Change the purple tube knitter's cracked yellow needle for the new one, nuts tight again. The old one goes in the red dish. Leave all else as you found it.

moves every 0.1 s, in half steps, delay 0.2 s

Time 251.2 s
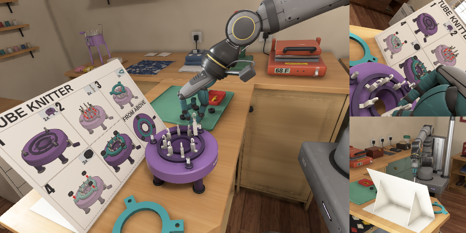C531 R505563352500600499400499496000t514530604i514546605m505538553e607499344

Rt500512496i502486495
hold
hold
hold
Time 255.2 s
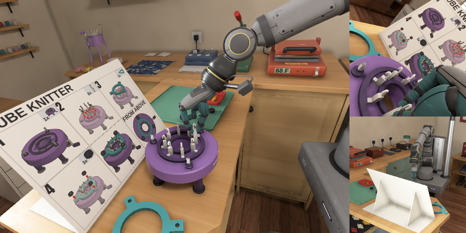C531 R504570352499600497400499495000t513530604i514546606m505538553e604500343

hold
R500502503
hold
R500504503
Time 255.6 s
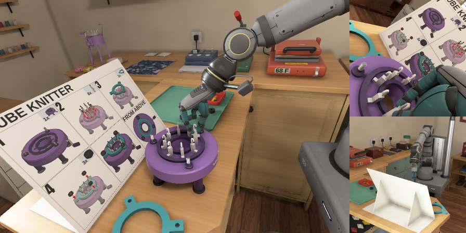C531 R504570352499600497400499495000t514529605i517545606m505538553e604500343

R500506503
hold
hold
hold
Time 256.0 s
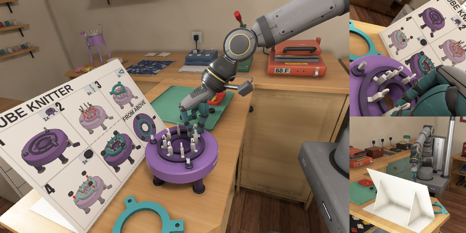C531 R504571352499600497400499495000t514529605i517545606m505538553e604500343

hold
R500504500
R499506498
R499508498
R499510498t503514495
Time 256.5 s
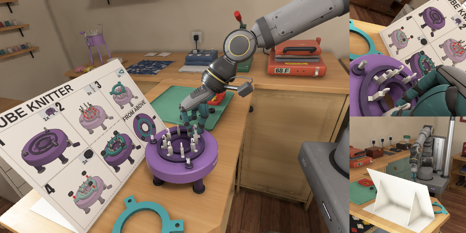C531 R504571352499600497400499495000t514529605i517545606m505538553e604500343

R500512500
R500512500
R498512501
R498512501
